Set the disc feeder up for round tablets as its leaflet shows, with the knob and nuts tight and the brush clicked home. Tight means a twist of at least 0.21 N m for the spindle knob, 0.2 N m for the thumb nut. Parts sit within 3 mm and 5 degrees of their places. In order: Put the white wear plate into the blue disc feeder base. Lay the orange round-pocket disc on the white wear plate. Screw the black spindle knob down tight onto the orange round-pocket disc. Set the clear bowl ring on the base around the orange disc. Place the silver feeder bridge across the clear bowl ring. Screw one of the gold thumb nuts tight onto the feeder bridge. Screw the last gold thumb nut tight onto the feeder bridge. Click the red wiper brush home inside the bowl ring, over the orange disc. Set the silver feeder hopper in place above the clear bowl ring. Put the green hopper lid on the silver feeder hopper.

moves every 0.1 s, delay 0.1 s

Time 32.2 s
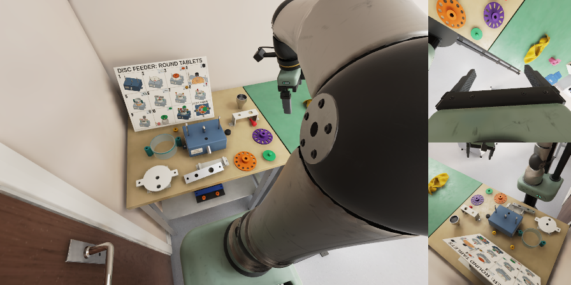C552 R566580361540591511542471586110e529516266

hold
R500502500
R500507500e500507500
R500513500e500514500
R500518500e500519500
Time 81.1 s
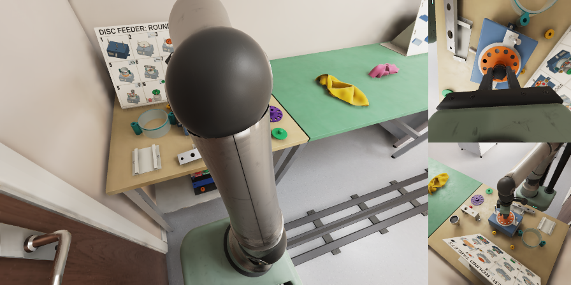C552 R491591375500600500456500590029e503522286

R500500500500552500500
R501500500500552500500
R501500499500552500500e482507498
R501500499500552500500
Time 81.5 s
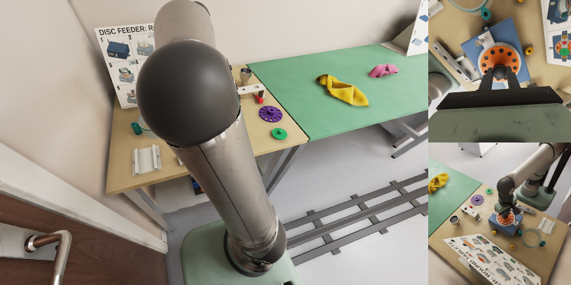C552 R491591375500600500524500597029e495524285

R501500499500552499500
R501500499500552499500
R501500499500552499500
R501500499500552499500
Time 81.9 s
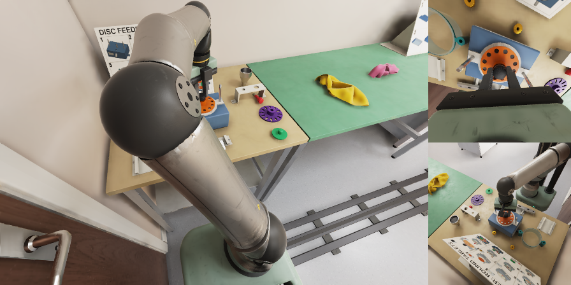C552 R491591375500600500586500551029e484530285

R501500499500552500500
R500500499500552500500
R500500499499552499500
R500500499499552500500
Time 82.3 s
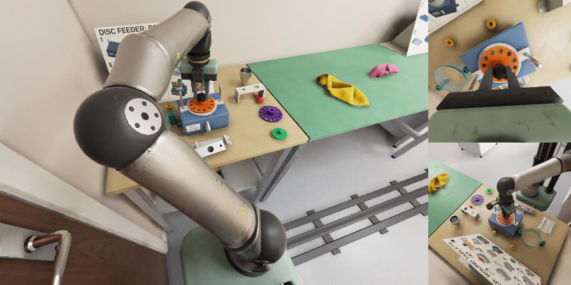C552 R491591375500600500593500464029e472538287

R500500499500552500500
R500500499500552499500e476525509
R500500499500552500500
R500500499500552500500
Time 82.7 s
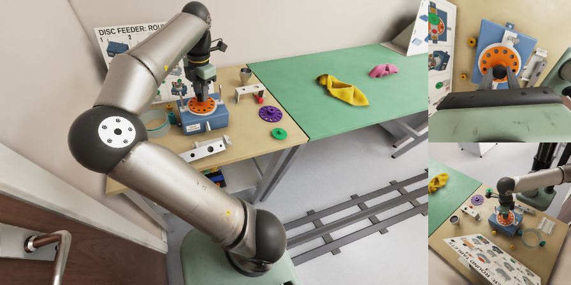C552 R491591375500600500549500413029e463548291

R500501499500552500500
R500501499500552500500e491515507
R500501499499553500500e498504502
R500501499500552500500e500499500
